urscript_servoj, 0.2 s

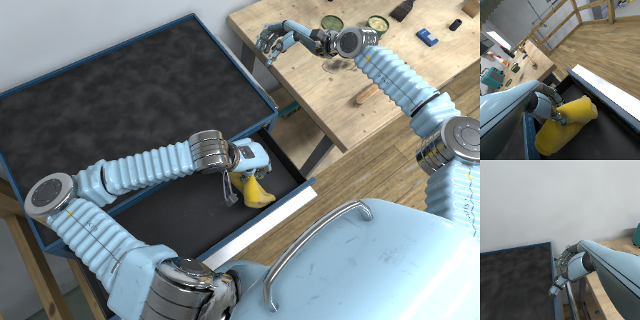R joints 88 30 -75 55 -64 38 -155, 664 126 1082, -41 55 -73, 88 44 -16, 55, tips 17 54 128, 25 125 128, 7 125 127, -11 125 123, -28 128 106. L joints 28 64 -29 141 63 -74 18, 354 115 970, -17 21 -96, -62 74 27, 5, tips 15 -80 126, 25 -100 127, 6 -103 127, -11 -96 123, -28 -98 106. Torso joints 440. Camera 64 152 1709, 41 -1 -91, 17 -98 9
servoj([1.5333, 0.5267, -1.3163, 0.9645, -1.1220, 0.6637, -2.7021]) # right
rq_move(126) # right
set_thumb([0.017, 0.054, 0.128]) # right
set_index([0.025, 0.125, 0.128]) # right
set_middle([0.007, 0.125, 0.127]) # right
set_ring([-0.011, 0.125, 0.123]) # right
set_little([-0.028, 0.128, 0.106]) # right
servoj([0.4902, 1.1162, -0.5002, 2.4571, 1.0997, -1.2980, 0.3152]) # left
rq_move(243) # left
set_thumb([0.015, -0.080, 0.126]) # left
set_index([0.025, -0.100, 0.127]) # left
set_middle([0.006, -0.103, 0.127]) # left
set_ring([-0.011, -0.096, 0.123]) # left
set_little([-0.028, -0.098, 0.106]) # left
set_torso([0.440])

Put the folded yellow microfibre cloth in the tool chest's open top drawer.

servoj([1.5329, 0.5264, -1.3157, 0.9633, -1.1216, 0.6644, -2.7032]) # right
set_thumb([0.017, 0.053, 0.127]) # right
servoj([0.4846, 1.1323, -0.5025, 2.4579, 1.1181, -1.3097, 0.3108]) # left
rq_move(255) # left
set_thumb([0.018, -0.103, 0.116]) # left
set_index([0.022, -0.085, 0.123]) # left
set_middle([0.006, -0.094, 0.125]) # left
set_ring([-0.011, -0.095, 0.122]) # left
set_little([-0.028, -0.099, 0.106]) # left
